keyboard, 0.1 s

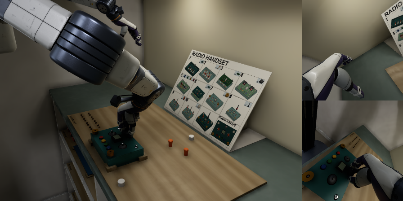R -80 443 753, 1 100 -1, -60 1 80, 12, tips 14 33 124, 24 60 125, 6 60 125, -9 41 57, -21 40 52. L -108 240 1270, 0 100 0, -82 0 -57, 96, tips 15 12 123, 21 -106 124, 4 -106 125, -13 -106 122, -28 -104 102. Base. Camera 509, 0 39 92, 100 0 0

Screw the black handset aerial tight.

R> e7 x12 ring -1 1 0
